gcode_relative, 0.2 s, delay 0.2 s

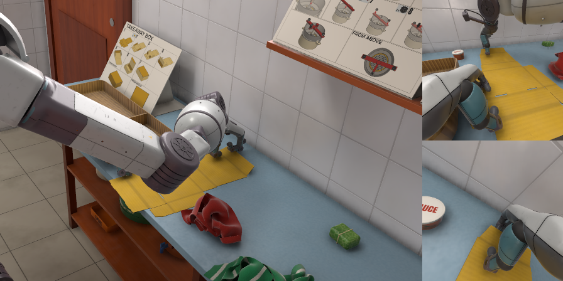R 857 -81 4, -5 -1 -100, 99 -10 -4, 28, tips 24 25 133, 25 91 135, 8 54 92. L 533 -11 2, -3 -51 -86, -100 7 -1, 28, tips 25 -25 134, 25 -92 135, 8 -54 93. Base. Camera -148 -1115 893, 58 65 -50, 77 -63 8

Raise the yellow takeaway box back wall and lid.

T1 G91 G1 X-10.2 Y1.1 Z6.5 A0.0 B-0.4 C0.0 S27.9
T2 G91 G1 X0.0 Y0.0 Z0.0 A0.0 B0.0 C0.0 S32.7
